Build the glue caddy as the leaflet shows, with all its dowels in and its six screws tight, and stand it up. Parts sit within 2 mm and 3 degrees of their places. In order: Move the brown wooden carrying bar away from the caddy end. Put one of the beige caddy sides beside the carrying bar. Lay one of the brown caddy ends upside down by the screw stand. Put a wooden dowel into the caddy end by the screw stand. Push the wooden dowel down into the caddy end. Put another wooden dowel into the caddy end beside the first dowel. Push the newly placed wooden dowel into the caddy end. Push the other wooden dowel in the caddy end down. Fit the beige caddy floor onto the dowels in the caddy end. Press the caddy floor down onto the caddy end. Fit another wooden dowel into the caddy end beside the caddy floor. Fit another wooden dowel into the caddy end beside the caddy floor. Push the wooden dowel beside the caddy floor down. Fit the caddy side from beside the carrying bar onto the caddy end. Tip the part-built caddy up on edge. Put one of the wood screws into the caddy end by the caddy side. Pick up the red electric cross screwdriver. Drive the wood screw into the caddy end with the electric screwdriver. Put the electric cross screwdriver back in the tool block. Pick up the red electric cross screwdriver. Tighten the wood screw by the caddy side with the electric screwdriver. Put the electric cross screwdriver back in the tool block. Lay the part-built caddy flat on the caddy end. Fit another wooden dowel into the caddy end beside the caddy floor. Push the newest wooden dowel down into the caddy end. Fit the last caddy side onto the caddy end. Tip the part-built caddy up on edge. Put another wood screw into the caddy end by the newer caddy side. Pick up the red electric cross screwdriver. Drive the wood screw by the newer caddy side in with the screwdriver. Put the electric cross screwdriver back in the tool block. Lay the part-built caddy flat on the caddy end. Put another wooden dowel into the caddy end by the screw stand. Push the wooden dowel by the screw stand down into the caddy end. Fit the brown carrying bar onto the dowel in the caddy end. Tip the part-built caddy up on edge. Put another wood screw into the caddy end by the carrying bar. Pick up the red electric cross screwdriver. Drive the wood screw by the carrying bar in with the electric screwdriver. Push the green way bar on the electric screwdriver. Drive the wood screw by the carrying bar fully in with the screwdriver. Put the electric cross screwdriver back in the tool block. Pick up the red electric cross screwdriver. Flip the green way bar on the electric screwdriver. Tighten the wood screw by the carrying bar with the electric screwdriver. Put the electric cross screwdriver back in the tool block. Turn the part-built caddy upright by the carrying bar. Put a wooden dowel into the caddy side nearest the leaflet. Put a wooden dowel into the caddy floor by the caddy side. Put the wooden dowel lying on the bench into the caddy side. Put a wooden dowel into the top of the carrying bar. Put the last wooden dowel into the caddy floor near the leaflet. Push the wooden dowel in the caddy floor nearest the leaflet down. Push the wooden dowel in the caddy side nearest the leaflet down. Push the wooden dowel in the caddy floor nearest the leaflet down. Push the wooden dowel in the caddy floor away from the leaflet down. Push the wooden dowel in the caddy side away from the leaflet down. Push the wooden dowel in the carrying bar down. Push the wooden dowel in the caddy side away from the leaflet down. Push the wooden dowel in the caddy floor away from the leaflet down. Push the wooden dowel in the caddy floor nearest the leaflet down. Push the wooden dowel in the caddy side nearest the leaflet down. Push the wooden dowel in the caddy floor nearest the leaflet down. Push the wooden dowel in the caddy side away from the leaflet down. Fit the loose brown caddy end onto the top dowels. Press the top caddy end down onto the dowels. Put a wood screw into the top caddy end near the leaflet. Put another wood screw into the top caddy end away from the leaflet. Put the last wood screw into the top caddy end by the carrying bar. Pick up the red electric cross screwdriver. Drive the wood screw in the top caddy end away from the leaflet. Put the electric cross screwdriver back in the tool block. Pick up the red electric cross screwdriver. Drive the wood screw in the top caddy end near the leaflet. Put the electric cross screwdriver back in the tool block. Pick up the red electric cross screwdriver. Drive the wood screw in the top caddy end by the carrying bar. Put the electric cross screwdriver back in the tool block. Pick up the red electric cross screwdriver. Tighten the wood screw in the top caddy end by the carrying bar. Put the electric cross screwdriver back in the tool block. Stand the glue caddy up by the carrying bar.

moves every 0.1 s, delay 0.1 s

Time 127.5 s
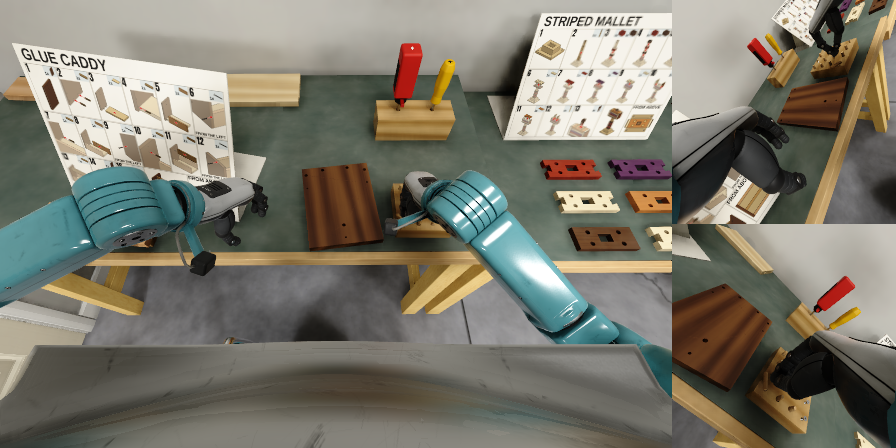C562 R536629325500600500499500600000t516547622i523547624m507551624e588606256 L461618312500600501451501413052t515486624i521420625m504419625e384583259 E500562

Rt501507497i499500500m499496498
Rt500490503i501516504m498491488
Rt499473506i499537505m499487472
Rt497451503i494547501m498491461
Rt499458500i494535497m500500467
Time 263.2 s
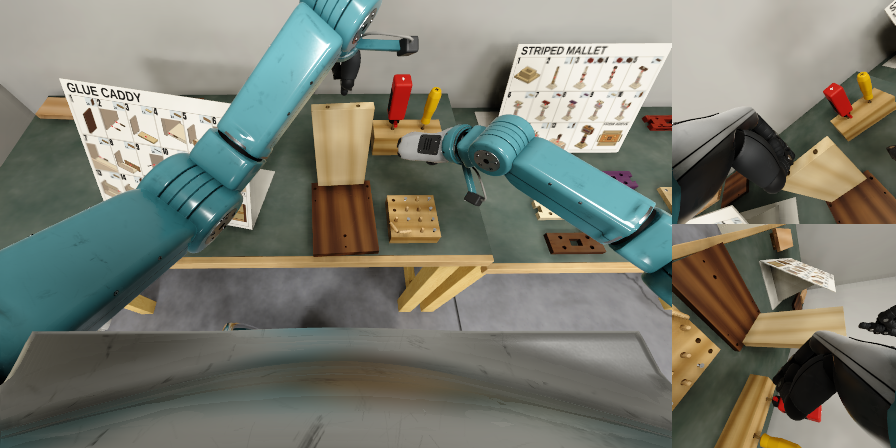C563 R541623355516580558404499527000t521544581i518548625m506543574e604580269 L502590364501600504505504400000t522455581i517452625m507456575e454576294 E500562

R494481503491505503500 L495500499503509498500e478502503
R493476503489506504500 L494500499503511498500i500501500e473502503
R493474503488506504500 L493501499503512497500i500502500e473503502
R494473503488506504500 L493501500503512497500i500501500e477505499
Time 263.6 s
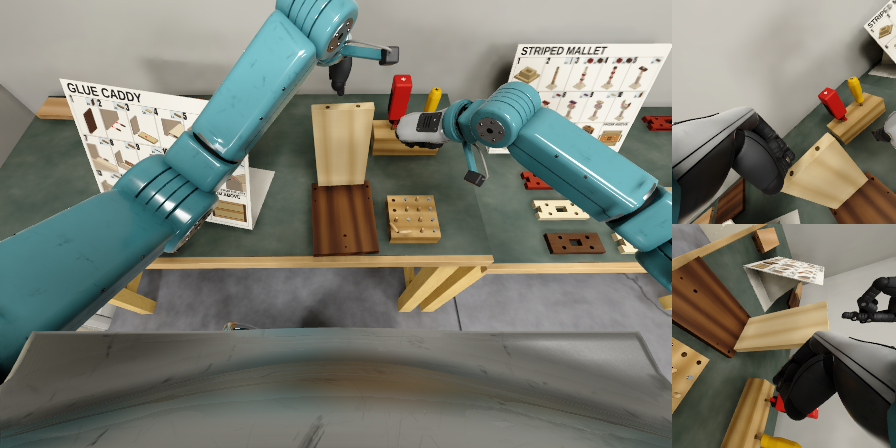C563 R539615356516587546406499534000t521544581i518548625m506543574e602578274 L500590364504600508492508401000t521455580i517452624m506456574e446577295 E500562

R494472503489506505500 L494500500503512497500i500499500e479505498
R493473503489506505500 L494499500503512497500e477501499
R493474504488506504500 L494499500503512497500e475499500
R492474504489505505500 L493500500503512497500e478500498
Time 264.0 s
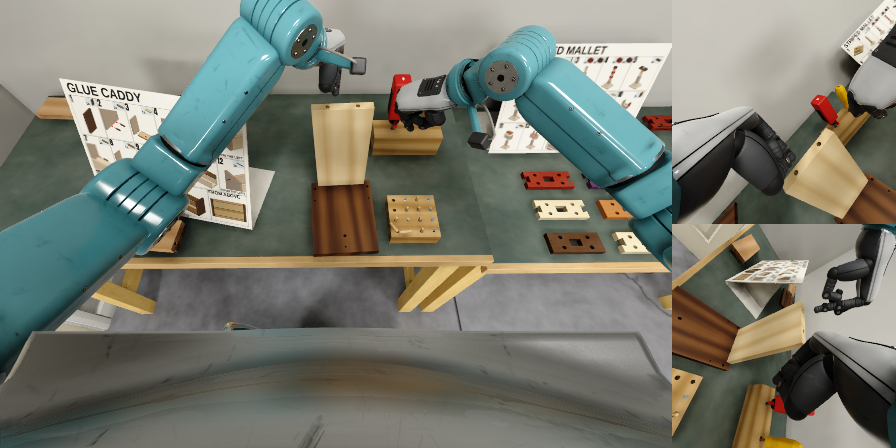C563 R536602357512595527410499544000t521544581i518548625m506543574e598572283 L497589364511599512473515405000t521456580i518454624m506456574e433578295 E500562

R490479505491505507500 L493501500503512497500i500498501e480502497
R488483507493505509500 L494500500504512497500e480499497
R485488508496504511500 L494500500504511498500e481499497
R484490508498504513500 L493500501503511497500
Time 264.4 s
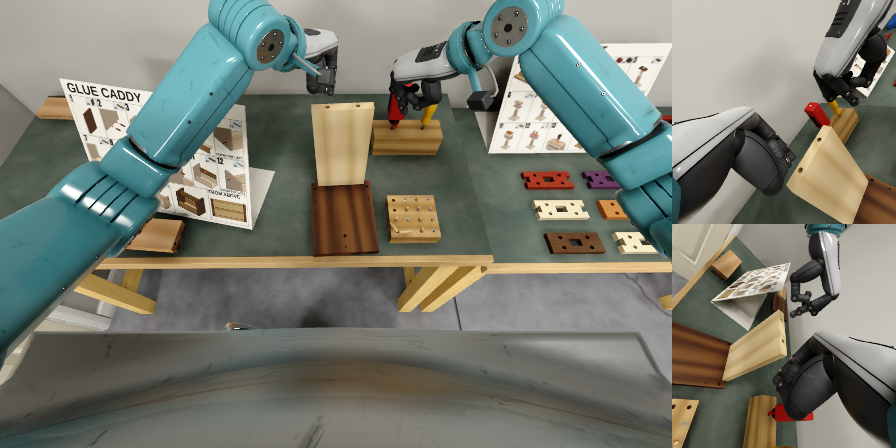C563 R530595359501599517414492550000t521544581i518548625m506543574e593569288 L495590364517597515457521412000t521456580i518452624m506456574e425578294 E500562

R482492508498504513500 L493500500503512497500
R482491509498504513500 L493499500503512497500
R482491508498503513500 L493500500503512497500
R484493507498503513500 L493501500504512497500
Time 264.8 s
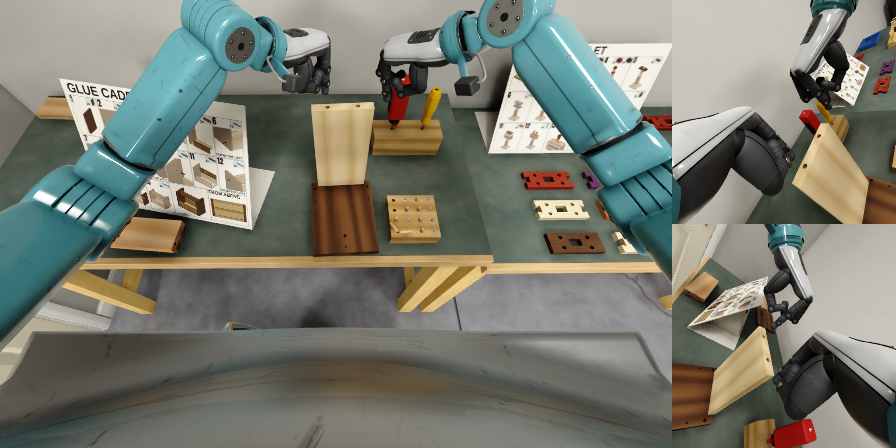C563 R523591362484598514419479555000t521544581i518548625m506543574e590571289 L493589364523596515445526421000t521456580i518452625m506456574e420578292 E500562

R486496507498504513500 L493501500504512498500
R487501506499503511500 L494501499503511498500
R491507503 L496503499502508498500
R494511501500501502500 L497507500501505499500
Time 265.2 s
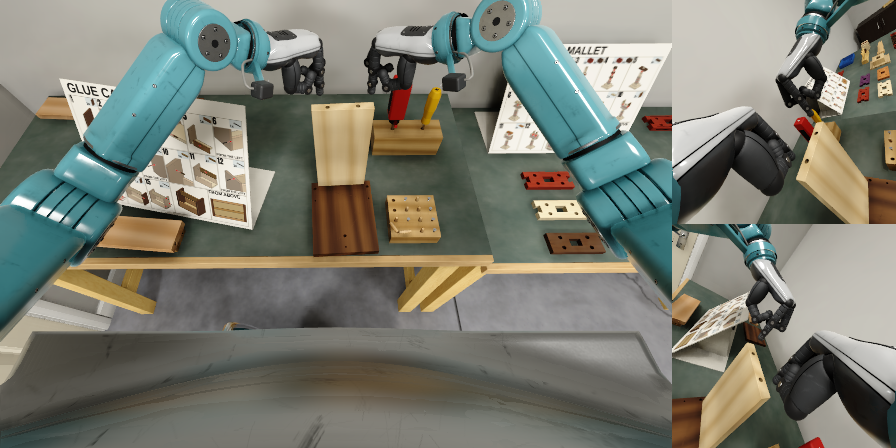C563 R516590365469594513426467558000t521544581i518548625m506543574e586574289 L490590364529594516434532432000t521456580i518452625m506456574e415578291 E500562

R497511500 L498508500501503499500
R499507500500500500500 L500508500
R500503500 L500506500
L501504500
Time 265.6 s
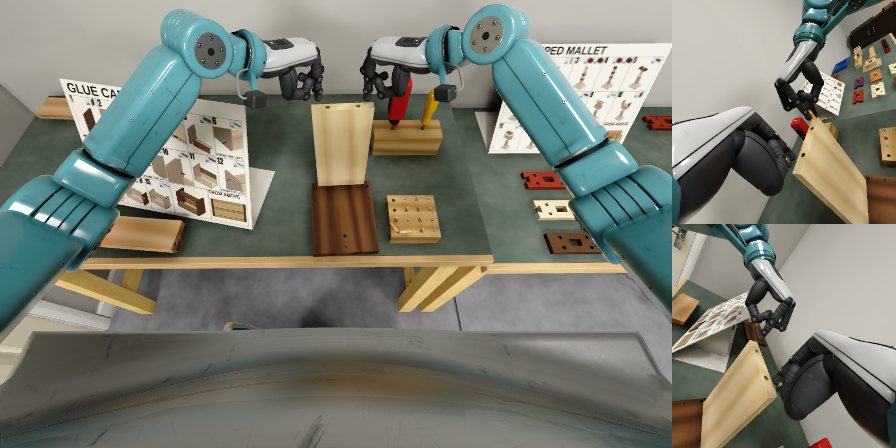C563 R515594365468594513426467559000t521544581i518548625m506543574e585576288 L490593364531594516431534435000t521456580i518452625m506456574e414580289 E500562

hold
L500501500
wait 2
R500503499 L500504499
R500505499 L499507499
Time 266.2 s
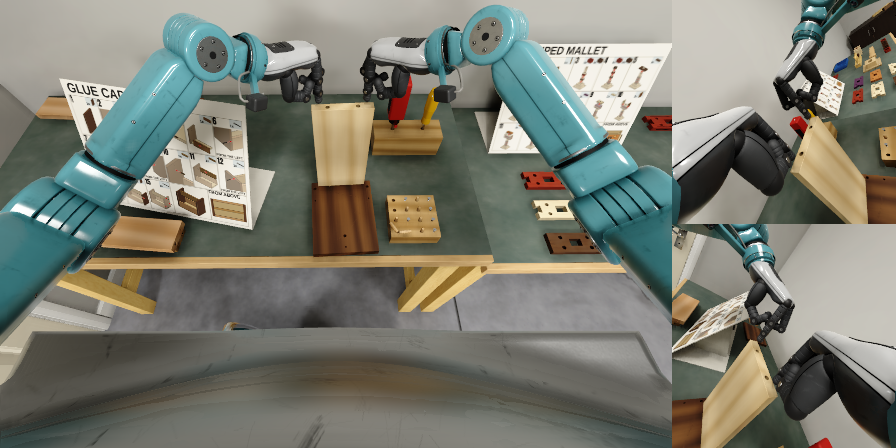C563 R515594365468594513426467559000t521544581i518548625m506543574e585576288 L490594364531594516431533435000t521456580i518452625m506456574e414580289 E500562

R500506499 L499508499
R500506500 L499507500
R500506500 L500507500
R500506500 L500506500
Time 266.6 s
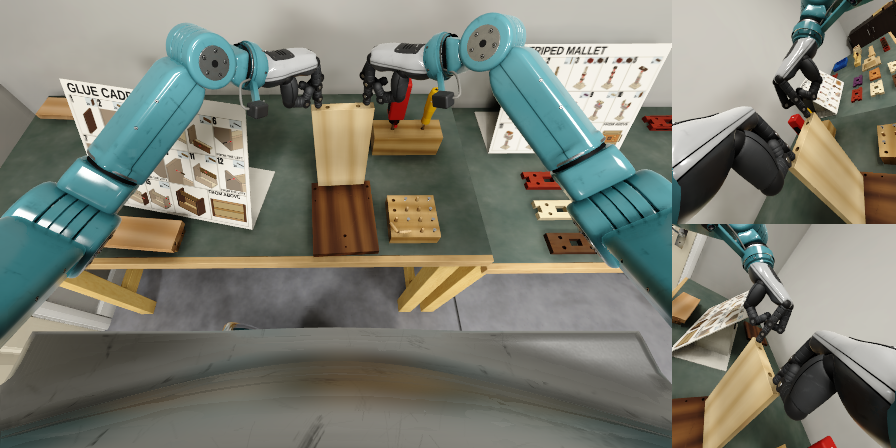C563 R515597365468594513426467559000t521544581i518548625m506543574e585577287 L489597364531594516431533435000t521456580i518452625m506456574e414581288 E500562

R501507499 L499508500
R501510499i499500500 L499511500i499500500
R500512500 L499513500i499500500
R500514501 L499516500
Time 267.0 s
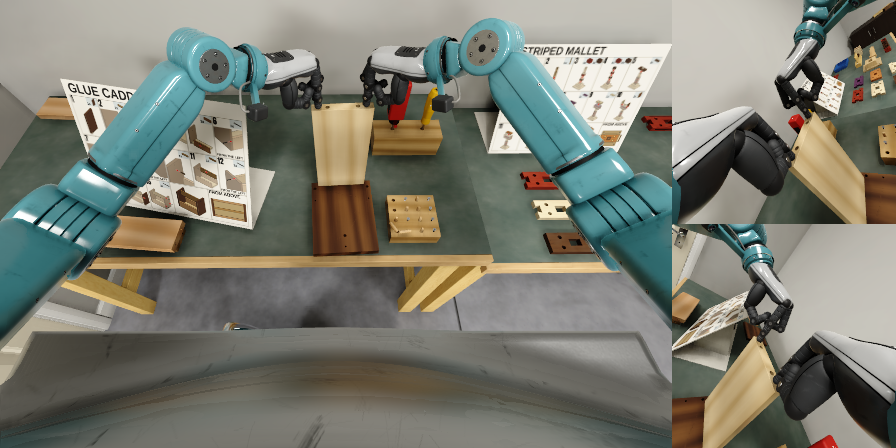C563 R515597365467593514427466559000t521544581i517549625m506543574e585578287 L489597364532593517432535436000t521456580i517452625m506456574e414582288 E500562

R500517501 L499518501
R501518500 L499518500
R501518500 L499519500
R501518500i500498499 L500519501
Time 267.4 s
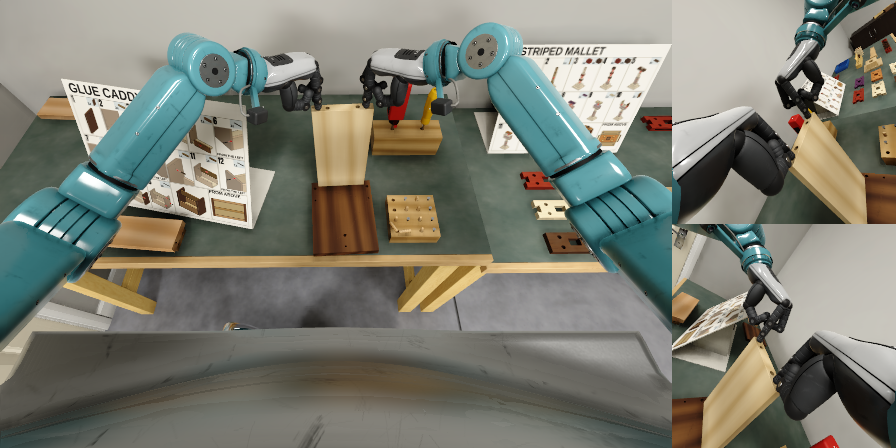C562 R515597368466593514426465557000t521544581i517549625m506543574e586578291 L489597367532593519433536435000t521456580i517451625m506456574e415582289 E500562

R501519500 L500520501i500502499
R500520500 L500520501
Li500503499
R500519501 Li500501500
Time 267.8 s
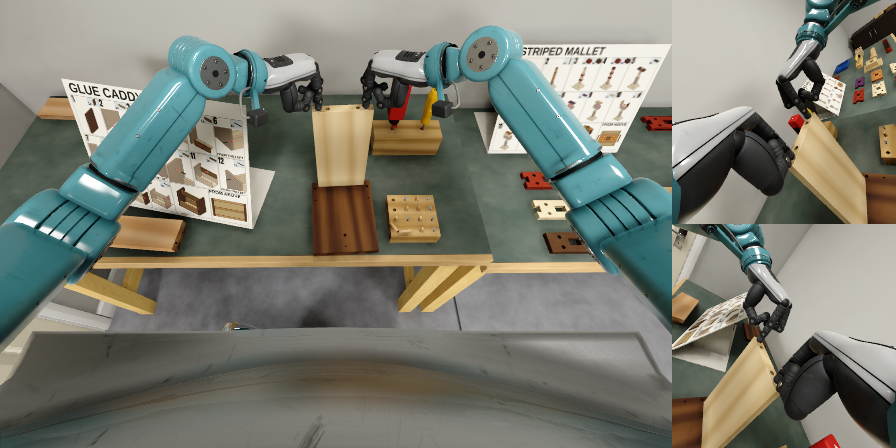C562 R515598368466593515426464557000t521544581i517550625m506543574e586578291 L489598367532593519433537435000t521456580i517450625m506456574e415582289 E500562

Ri500496499 Li500502500
Ri501495499 Li500504499
hold
R500520501i501495498 L500520501i501505498
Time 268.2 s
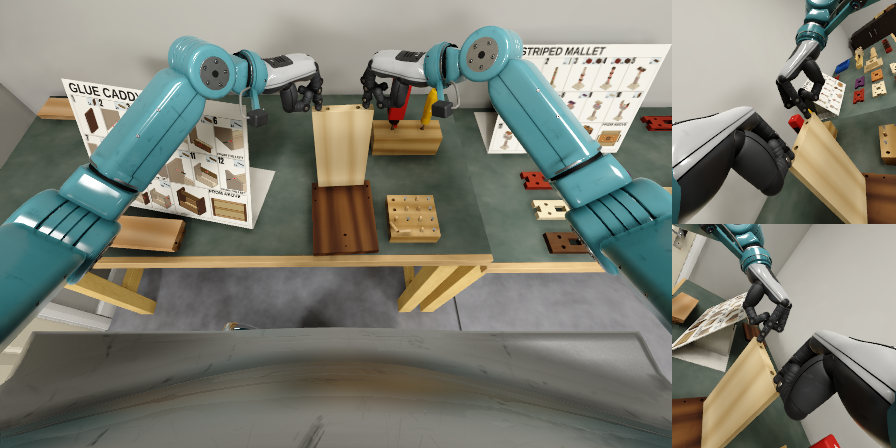C562 R515598368466593515426464557000t521544581i517550625m506543574e586578291 L489598367532593519433537435000t521456580i517451625m506456574e415582289 E500562

Ri501494498 L500521501i500503499
R501521500 L499522501
R501522501i501494498 Li500501500
R501522501 L499522501i500502499
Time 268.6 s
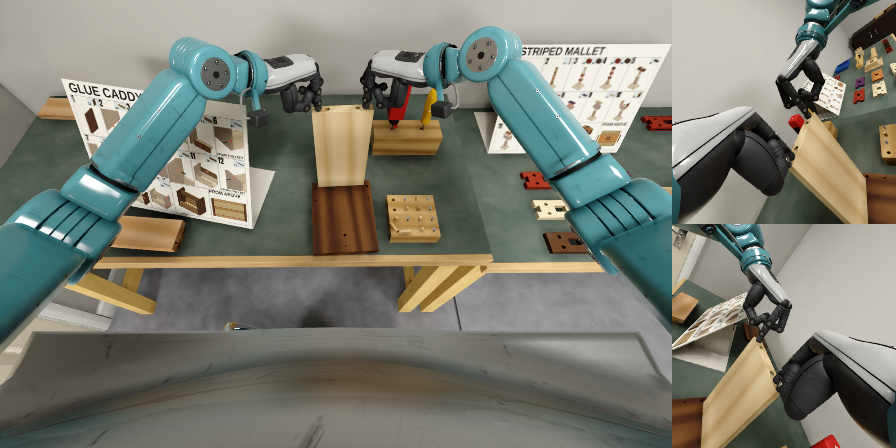C562 R515598368466593515426464557000t521544581i517549625m506543574e586579291 L489598367532593519434537435000t521456580i517452625m506456574e415582289 E500562

L499522501
L499522501496500503500i501504498
Li500503499
Li501506498
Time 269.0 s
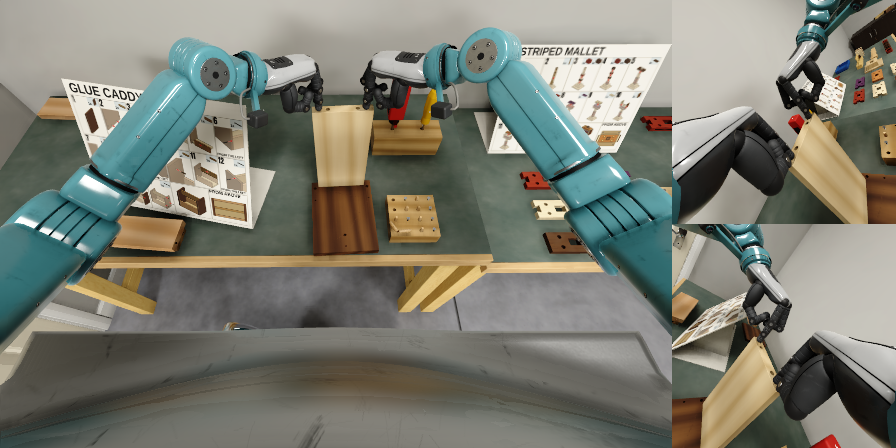C562 R515598369466593515426463557000t521544581i517549625m506543574e586579291 L489598367533593519434537435000t521456580i517450625m506456574e415582289 E500562

hold
R500521501 L498522501i500504499
R498521501 L497523501
Li501506498
R498522500 L497522502i501507498
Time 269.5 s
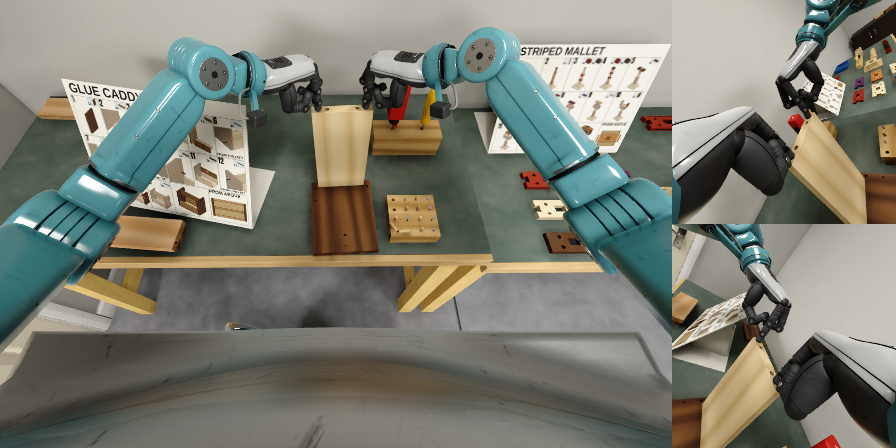C562 R515598369466593515426464557000t521544581i517548624m506543574e586579291 L489598367533593519434537435000t521456580i517450625m506456574e415582289 E500562

R498522500 L496522502i501507497
hold
R501523500 L499522502i501505498
R503523500 L501522502
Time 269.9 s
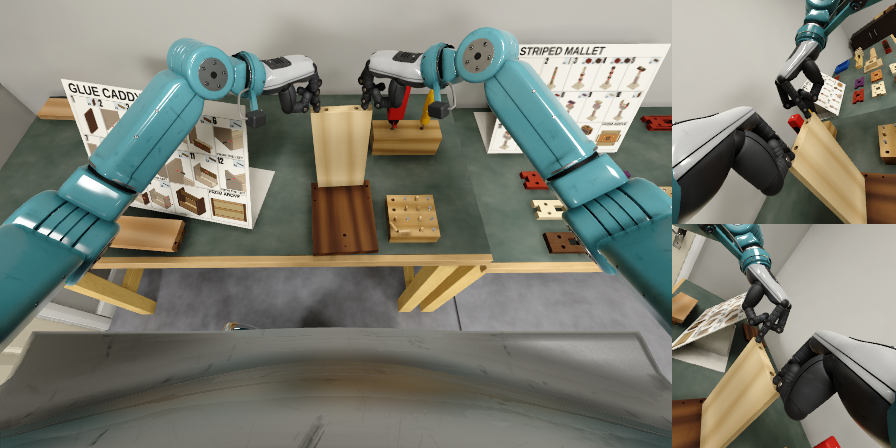C562 R514598369466593515426463557000t521544581i517547624m506543574e585579291 L489598367533593519434537435000t521456580i517452624m506456574e414582289 E500562

R505523500 L502522501
R506523500 L502522501
Ri500496498 L502522501i500504499
L501522500
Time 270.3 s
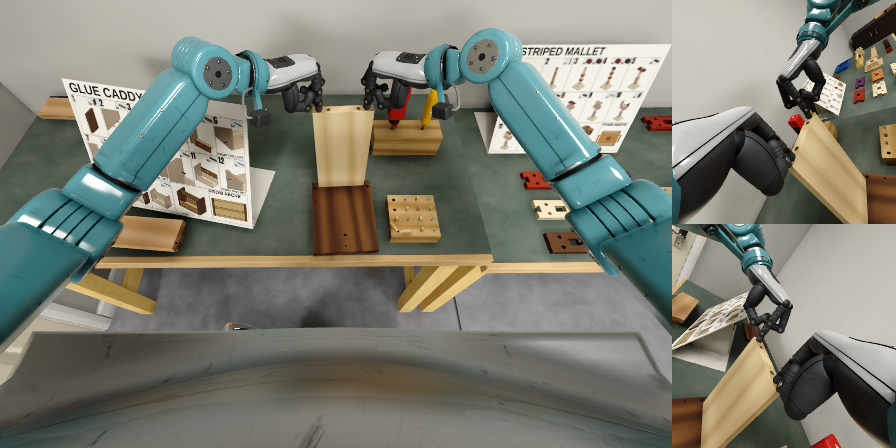C562 R516599368466593515426463557000t521544581i517549625m506543574e587579291 L490598367532593519434537435000t521456580i517454624m506456574e416582290 E500562

R501522501i500495499 L498523500
R499522500 L496523500
L497523500
Ri501493497
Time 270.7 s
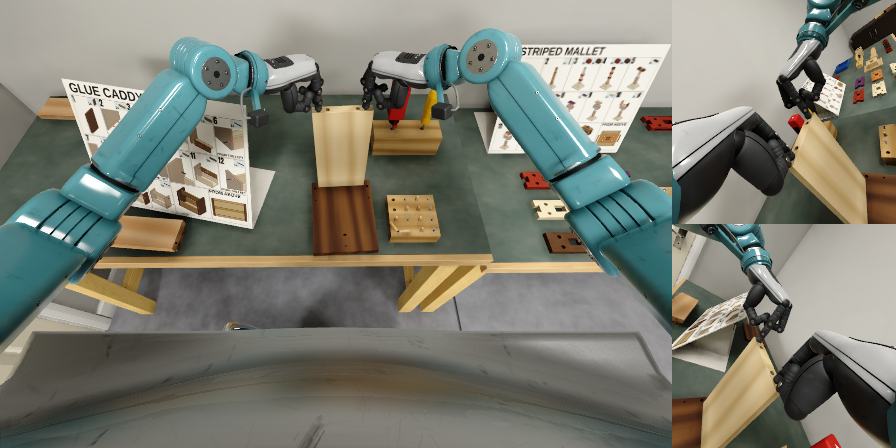C562 R515598368466593515426463557000t521544581i517550625m506543574e586579291 L489598367532593519434537435000t521456580i517451625m506456574e415582289 E500562

hold
Ri500495498 Li501506498
Ri500496499
L499524501
R500524501i501494498 L499524501
R500525501i501491497 L499525501
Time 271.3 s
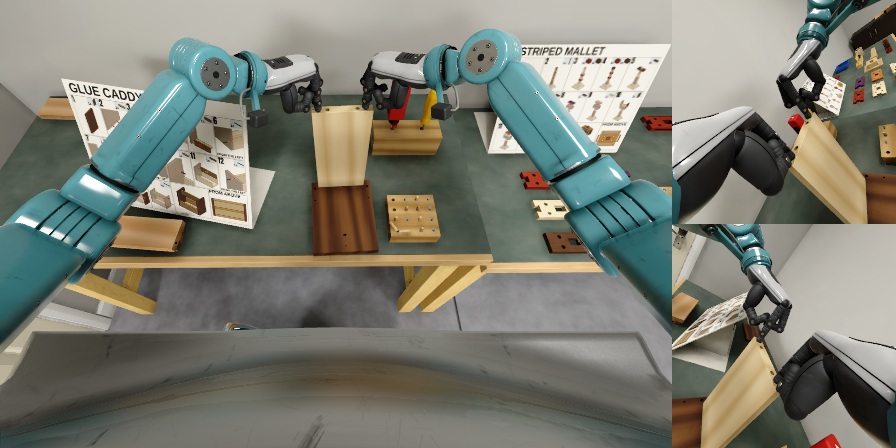C562 R515598368466593515426463557000t521544581i517550625m506543574e586579291 L489598367532593519434537435000t521456580i517452625m506456574e415582289 E500562

R500526500i501491497 L499526501
Ri501491497
hold
Li501505498
R501525500
hold
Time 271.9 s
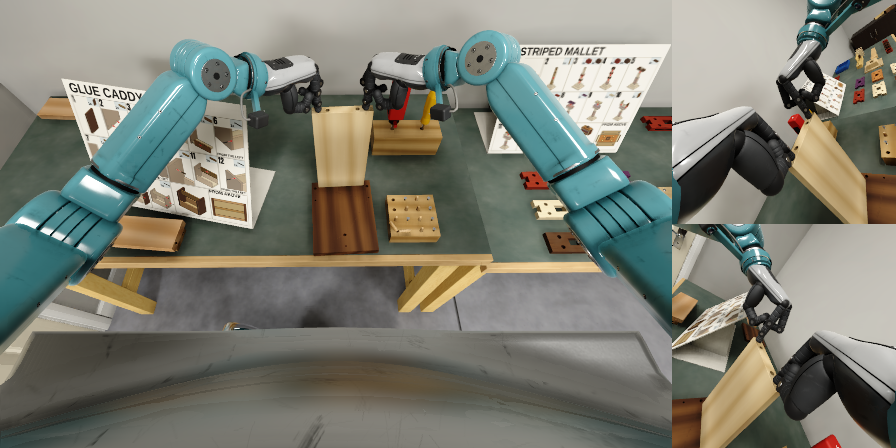C562 R515599369465592516426463557000t521544581i517548625m506543574e586579291 L489598367533592519434537435000t521456580i517453624m506456574e415582289 E500562

R501526500
R501527500 L498526501
L498527500
R502528500i501491497
L498527500
Ri501492497
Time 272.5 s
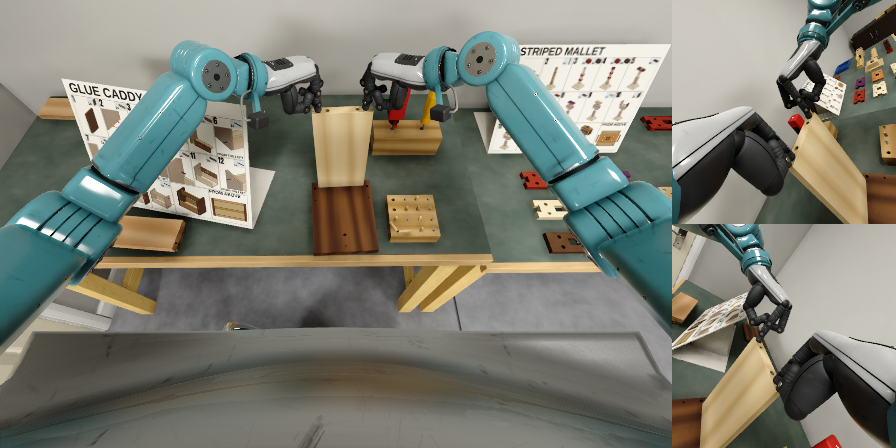C562 R515599369465592516426463556000t521544581i517548624m506543574e586579291 L489599367533592519434537435000t521456580i517453624m506456574e415582289 E500562

Ri501493497
hold
Li500503498
R502528500 L498528501
Li500502498
R502528500 L497528501i500502499
Li500501499
Ri501494498 Li500501499
R502528500 Li500500499
Ri501495498 Li500500499
R501525501 L498524501i499499500
R501521501 L499520502i499499500
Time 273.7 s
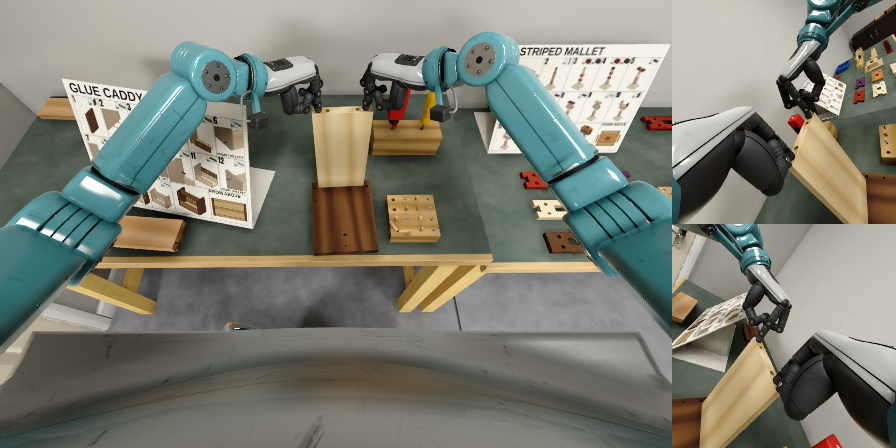C562 R515599369465592516426463556000t521544581i517548624m506543574e586579291 L489599367533592519434537435000t521456580i517452625m506456574e415582289 E500562

R501517501 L499516502i499499500
R501512501 L500512502i499498500
R500507501i500496498 L500508502
R499502502i500497498 L500503502i499497500
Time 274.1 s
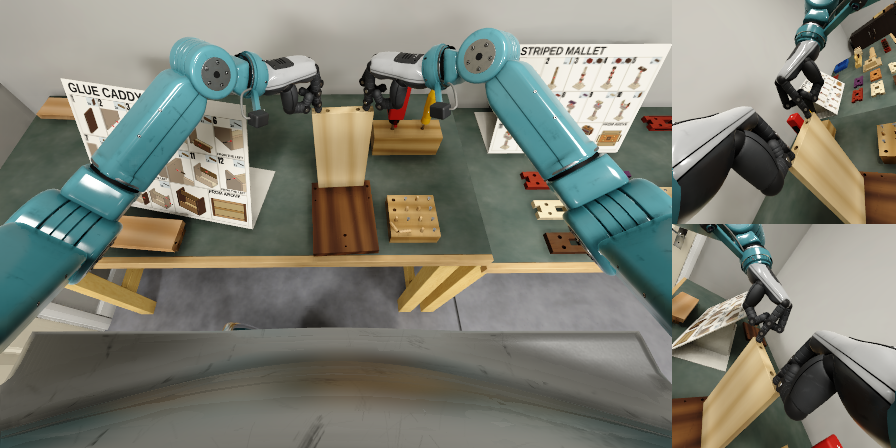C562 R515599368467593514426465557000t521544581i517546624m506543574e586578291 L489599367532593517433535434000t521456580i517452624m506456574e415582289 E500562

R500496501 L501498502i499496500
R500491501i500501500 L501492501i499495501
R500487501i499503501 L501488500
R501488500t500501500i499505502 L500487499i500499500
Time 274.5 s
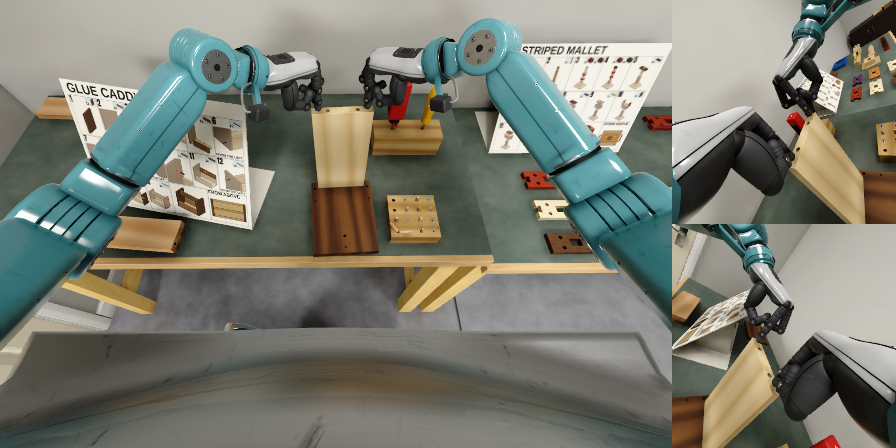C563 R515597365468594513426467559000t521543580i518544623m506543574e584577287 L489597364530594516431533435000t521456580i517452625m506456574e414581289 E500562

R504493498501499497500 L500492496499499503500
R507498496501498494500i500502501 L499496492498498505500i500499500
R511499494502497492500 L499498487497497508500i500499500
R514498492503496489500 L498498483496496511500
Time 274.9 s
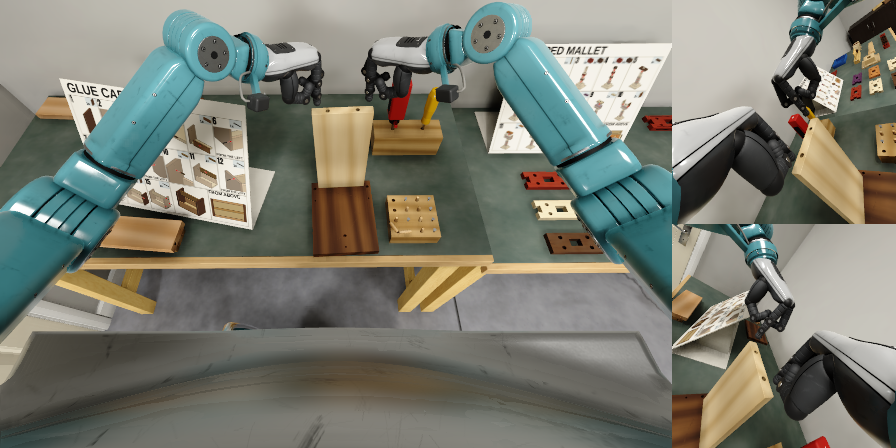C563 R516594364472595514424470557000t521544580i517548625m506543574e586576288 L489594362527595515431530434000t521456580i518454624m506456574e414579289 E500562

R516499491504496488500 L498498480496496512500i500499500
R517501491503495488500 L499499480496495512500i500499500
R518501492503495488500 L498499481496495512500
R518500493503496487500 L498499482496496512500i500499500
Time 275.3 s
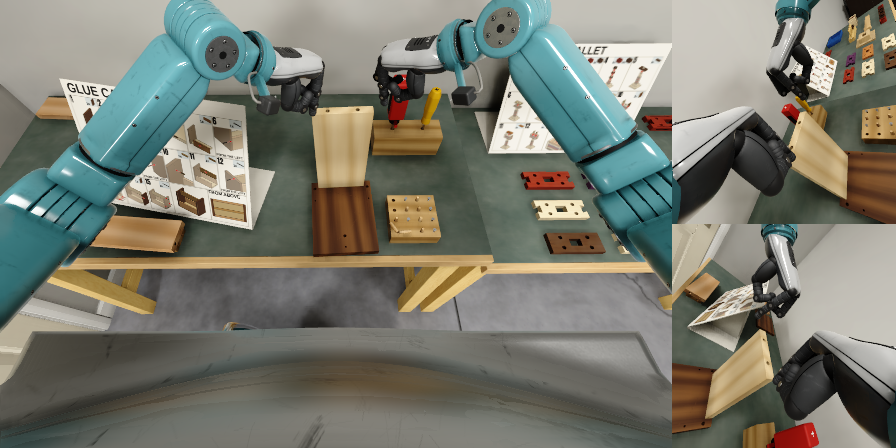C563 R525594360489598517416482550000t521544580i518548624m506543574e592572287 L488593353507599510433513427000t521456580i518455624m506456574e414577292 E500562

R517499493503496487500 L499504484498495512500
R516499492503496488500 L500511487500495511500
R514504491505495490500 L501520490502495511500i500499500
R513511490506495491500 L502527492505495511500
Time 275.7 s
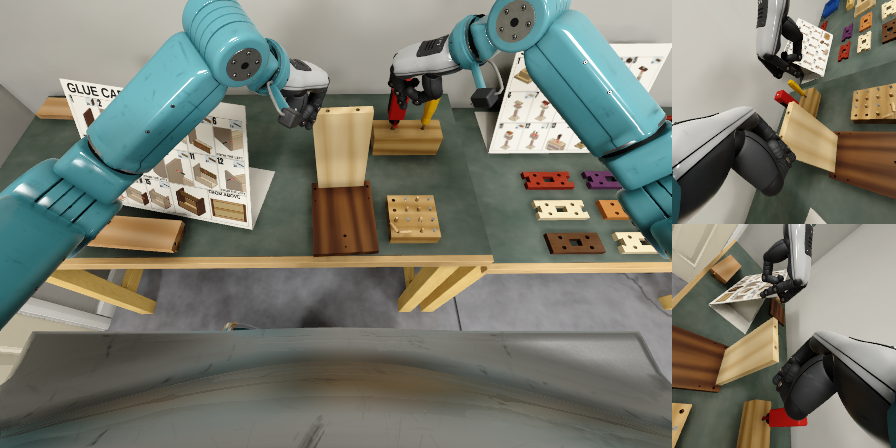C563 R532593357506597523411495544000t521544580i518548624m506543574e596569286 L486596346490599509437501422000t521456580i518455624m506456574e417577293 E500562

R510521488508494493500 L504530494507495510500
R508528486509494496500 L504530495507495510500
R508530484510494497500 L503530495506495511500
R508530484511493497500 L504530494507495511500
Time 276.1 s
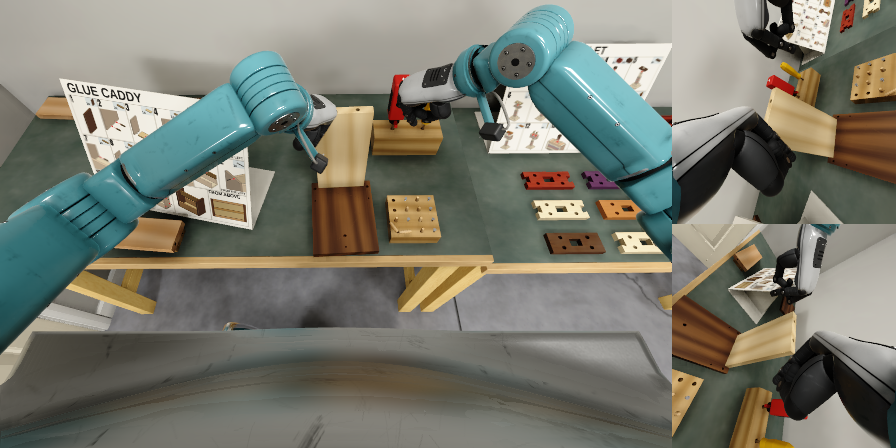C563 R537602352512593535407499536000t521544580i518548624m506543574e603574277 L487608344474595517444499417000t521456580i518455623m506456574e421582290 E500562

R508530484511493497500 L505530494507495510500
R507531484510493497500 L505528494507495510500
R507532484510493497500 L503524496506496509500
R507532484510494497500 L502520498504497507500e510504498
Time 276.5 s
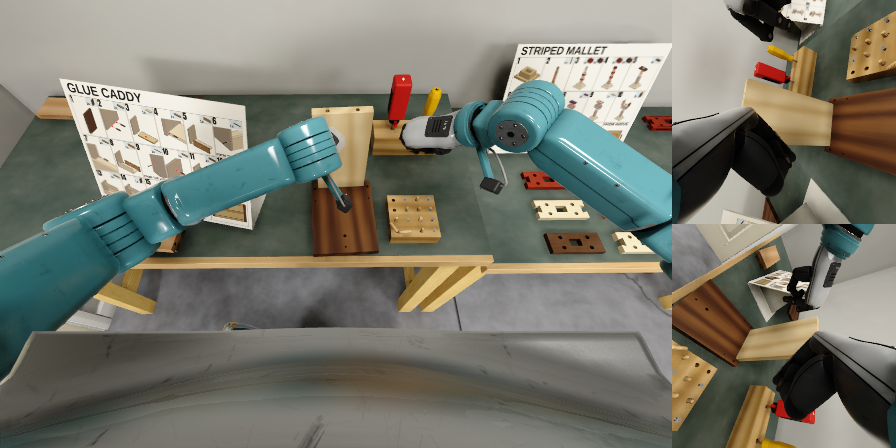C563 R540615346512585551403498526000t521544580i518548624m506543574e609578266 L488620342458588524450500413000t521456580i518455623m506456574e427586288 E500562

R507528487509495497500 L501515499503498504500e506502500
R506522490507496498500 L500510500502499503500
R504515493505497498500
R503510496503498499500 L500501500
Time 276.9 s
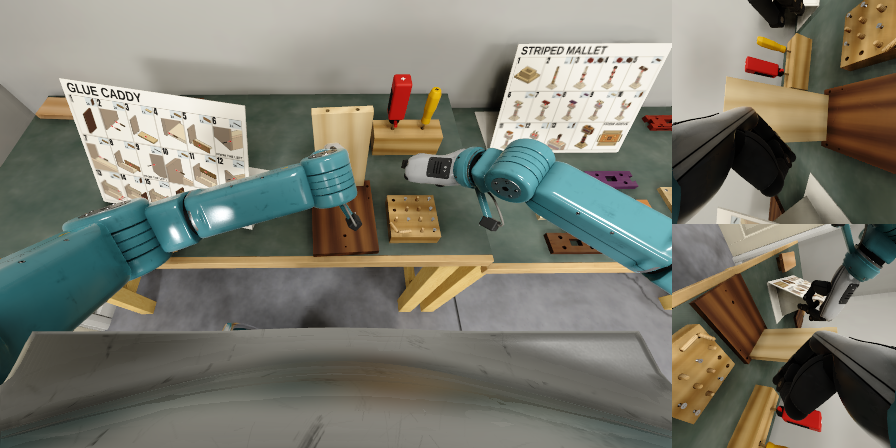C563 R543625341511578562402499519000t521544580i518548624m506543574e611580258 L488625342452584526452500412000t521456580i518455623m506456574e429587288 E500562

R501505498
hold
hold
hold
Rt500500508i499509503
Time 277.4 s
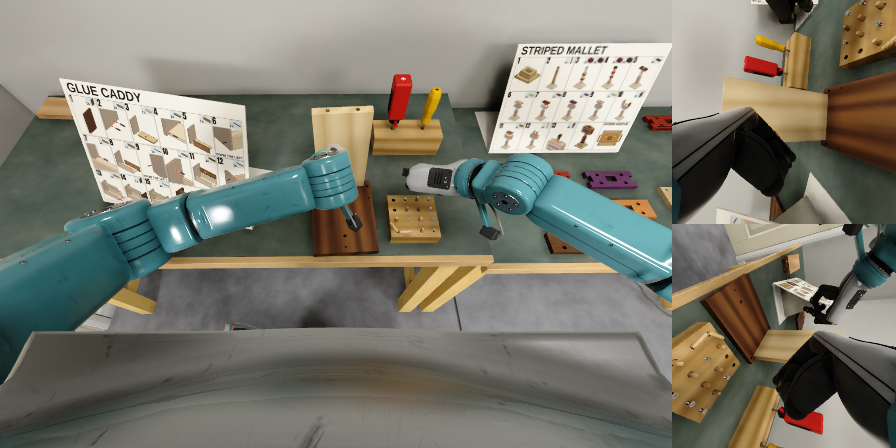C563 R543627340511577563402500518000t521544580i518548624m506543574e612580257 L488625342452584526452500412000t521456580i518455623m506456574e429587287 E500562

Rt498491529i497528504
Rt496467542i498545502
Rt495449533i499547497
Rt496455514i500531495
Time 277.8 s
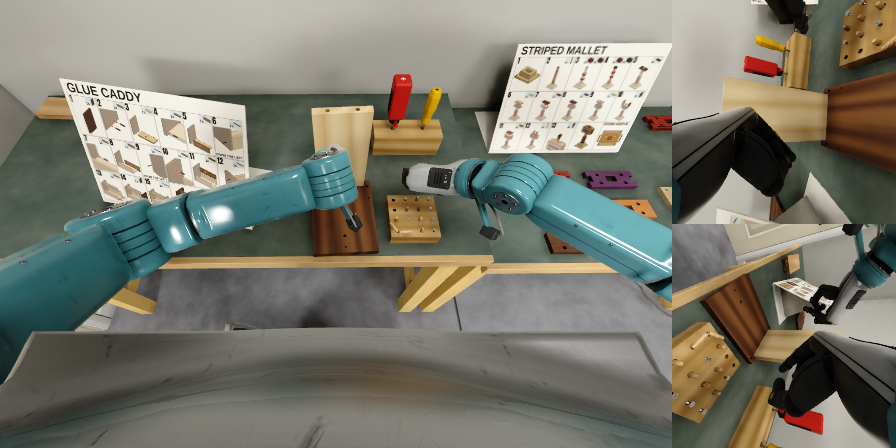C563 R543627340511577563402500518036t517516623i515591628m506543574e612580257 L488625342452584526452500412000t521456580i518455623m506456574e429587287 E500562

Rt498472500
hold
hold
L500501500
R501503500e503500501 L499506499e502513492
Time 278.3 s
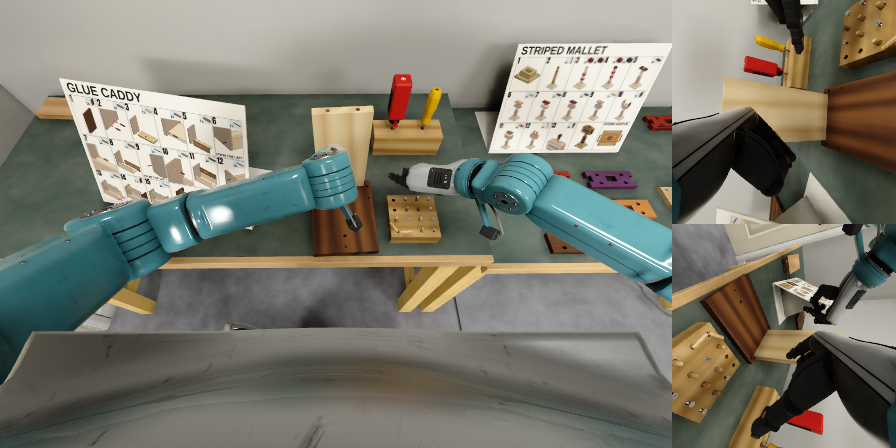C563 R543627340511577563402500518071t515488623i515605624m506543574e612580257 L488625342452584526452500412000t521456580i518455623m506456574e429587287 E500562

R502511500e504507502 L499514499e505528486
R501520500e503516502 L500521499e507537484
R500526500e501521502 L500526500e509539484
R500526500e501522502 L500526500e508536486
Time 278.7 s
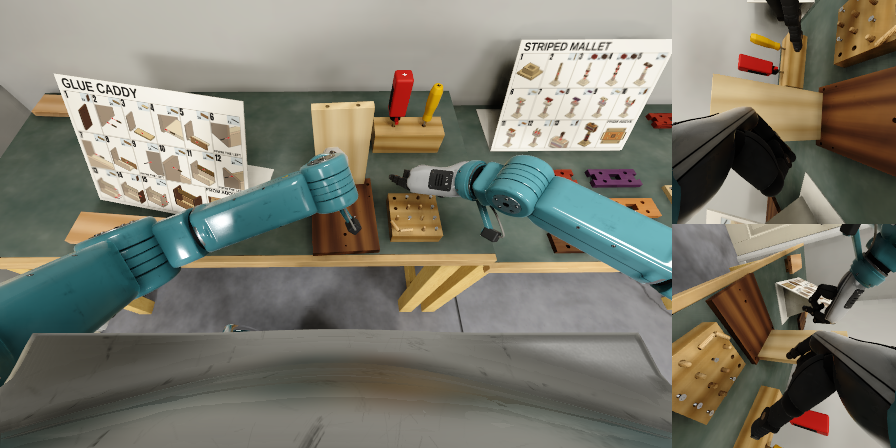C562 R545630341510577563401500516071t515488623i515605624m506543574e615582260 L489629342452584525454500411000t521456580i518455623m506456574e433594282 E500562

R500522500e501521502 L500522500e507532490
R500520500e502520502 L500519500e506530492
R501521500e502520502 L500521500e507531491
R500521500e502521502 L500521500e509532489
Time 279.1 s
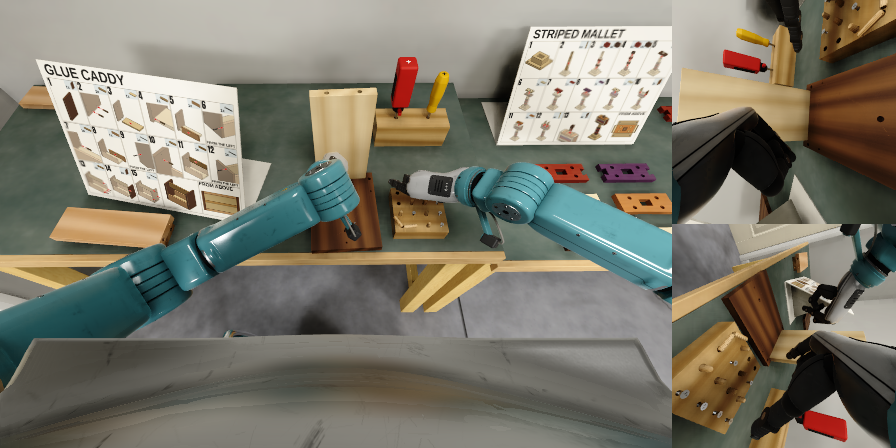C562 R548631343509577563401500515071t515488623i515605624m506543574e620583264 L492630343451584524455500411000t521456580i518455623m506456574e440603277 E500562

R500515500e503519503 L500516500e511531489
R500507500e503512502 Le511524490
hold
R500499500 L500500500501499500500
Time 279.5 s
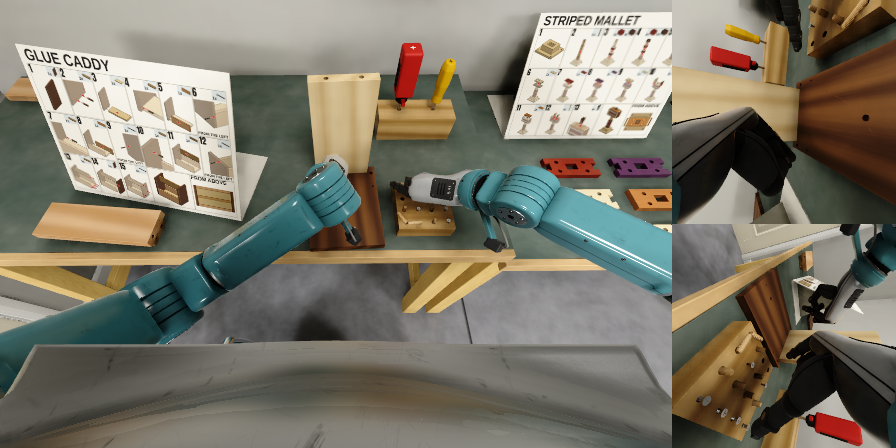C562 R543628338511577563402500517071t515488623i515605624m506543574e615580258 L488627340452584526453500412000t521456580i518455623m506456574e438604271 E500562

hold
L500501500500500500500
Rt500505501i500499500
R500502500t500511501i500494501 L500500500
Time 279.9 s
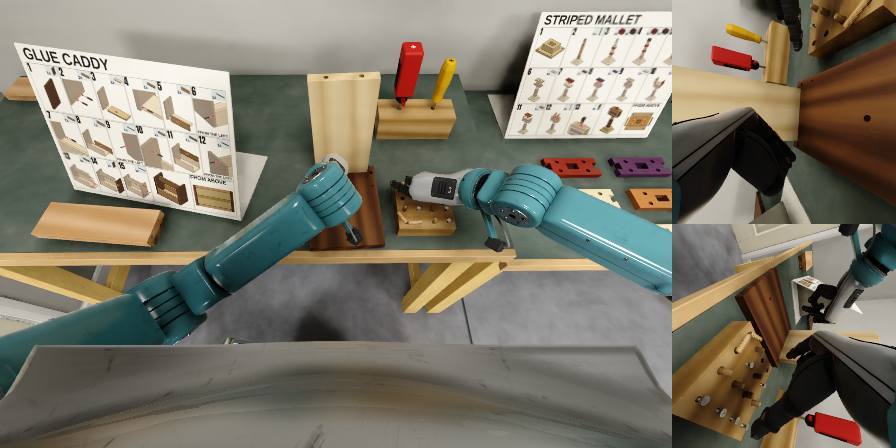C562 R546624336511577563401500517071t515488623i515605624m506543574e618577257 L491624337452584526454500411000t521456580i518455623m506456574e442600268 E500562

R499503500t500515501i500489501
R500504500501500500500t500513500i500490500
R501505499t500512500i500493499
R501505499t500513500i500492499
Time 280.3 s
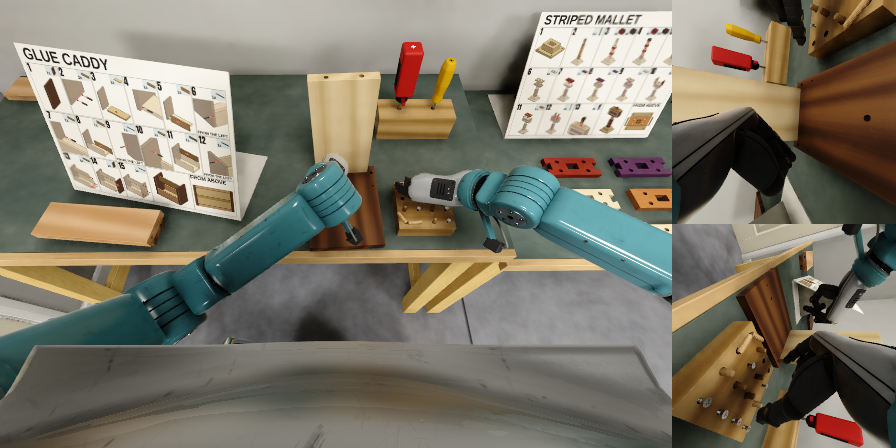C562 R546625336511576564401500517050t515503624i515592626m506543574e618577256 L490624337452584526454500411000t521456580i518455623m506456574e442600268 E500562

R500505499t500514500i500489500
R500505499t500512500i500488500
R500505500t500510500i500488500
R500504500t500508500i500488500
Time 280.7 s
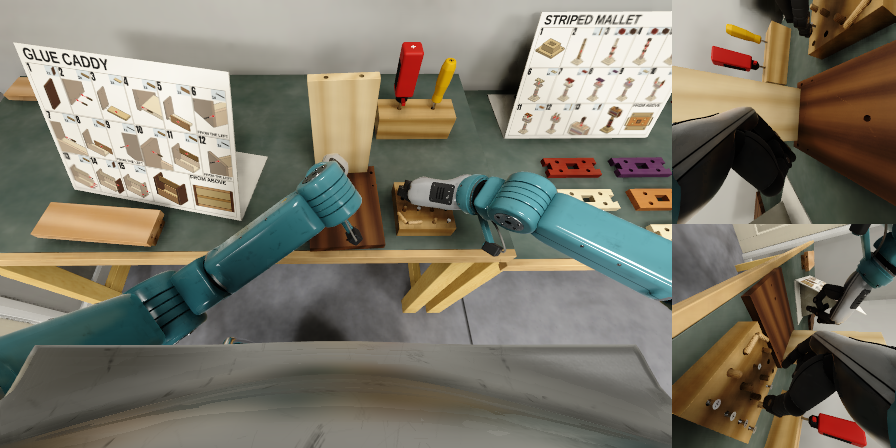C562 R546628336511576564401500517028t515518624i515580625m506543574e617578256 L490624337452584526454500411000t521456580i518455623m506456574e442600268 E500562

R500504500t500508500i500488500
R500504500t500499500i500496500
R499503500t500504499i500495499m500500498
R499502499t500502500i500496500m500501500
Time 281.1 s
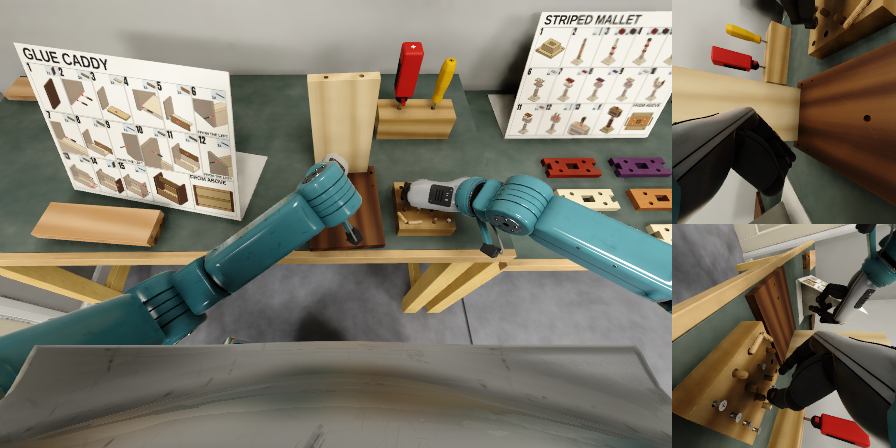C562 R546629336511576564401500517014t515526624i515568626m506543574e617578255 L491624337452584526454500411000t521456580i518455623m506456574e442600268 E500562

R500502499t500504500i500495500
Rt500503500m500500501
Ri500497499
Rt500499500i500499500
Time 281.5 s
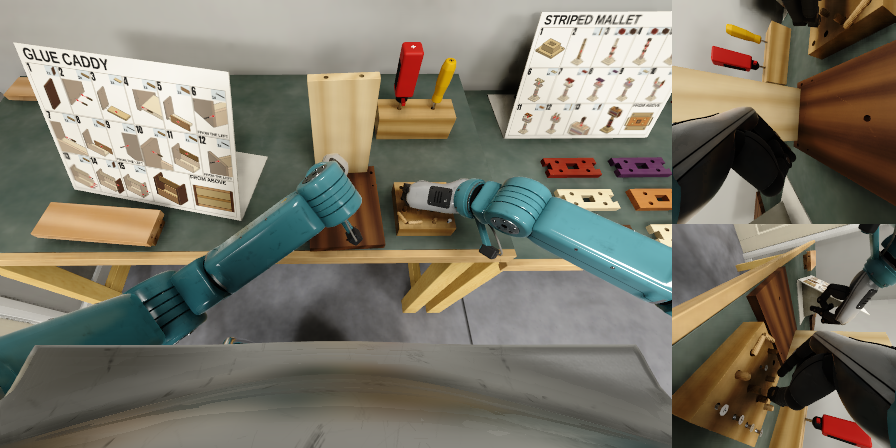C562 R546630336511576564401500517008t515530624i516563625m506544574e617579255 L491624337452584526454500411000t521456580i518455623m506456574e442600268 E500562

Rt500501500i500499500
Rt500504499i500495499m500500498
Rt500500501i499500500m500500499
R500501500t500500501m500500501
R500503500i500503501
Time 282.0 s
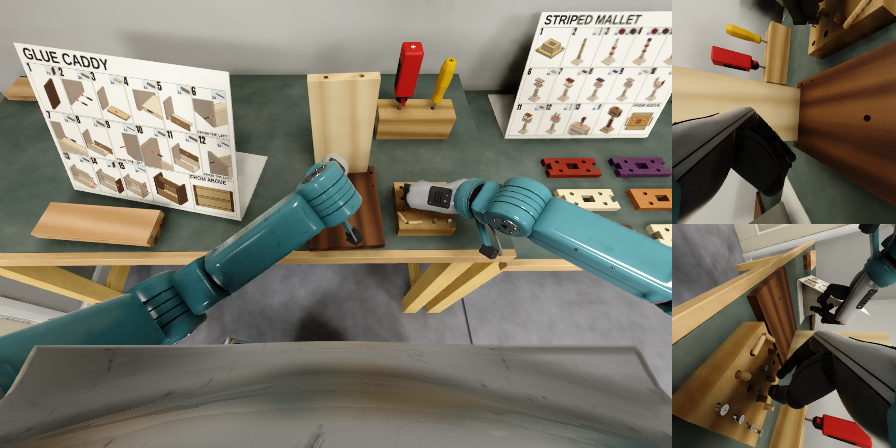C562 R546630336511576564401500517007t515530625i515561625m506543573e617579255 L491624337452584526454500411000t521456580i518455623m506456574e442600268 E500562

R500505500
R500505500t500501499
R500505500
R500504500
